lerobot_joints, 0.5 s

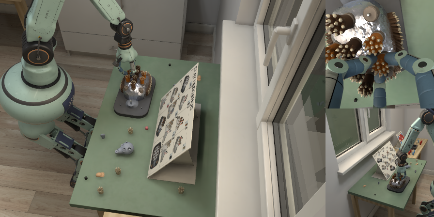R joints -23 11 134 -27 25 -85, 310 110 109, 10 -9 -99, -66 74 -13, 13, tips 0 -12 146, 14 8 146, -12 7 146. Torso joints 205. Base. Camera 583 -963 1210, -7 62 -78, 99 13 2
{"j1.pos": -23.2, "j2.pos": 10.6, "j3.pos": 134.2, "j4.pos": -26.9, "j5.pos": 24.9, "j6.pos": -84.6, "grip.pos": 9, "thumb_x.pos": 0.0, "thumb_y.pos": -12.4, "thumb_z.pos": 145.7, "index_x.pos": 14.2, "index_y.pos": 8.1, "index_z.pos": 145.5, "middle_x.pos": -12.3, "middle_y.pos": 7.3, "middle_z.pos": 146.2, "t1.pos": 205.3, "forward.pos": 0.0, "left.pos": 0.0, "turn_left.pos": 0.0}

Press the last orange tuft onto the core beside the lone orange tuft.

{"j1.pos": -23.2, "j2.pos": 10.7, "j3.pos": 134.0, "j4.pos": -26.9, "j5.pos": 25.1, "j6.pos": -84.6, "grip.pos": 20, "thumb_x.pos": 0.0, "thumb_y.pos": -21.3, "thumb_z.pos": 146.1, "index_x.pos": 20.7, "index_y.pos": 12.4, "index_z.pos": 146.3, "middle_x.pos": -20.0, "middle_y.pos": 11.7, "middle_z.pos": 146.8, "t1.pos": 205.3, "forward.pos": 0.0, "left.pos": 0.0, "turn_left.pos": 0.0}
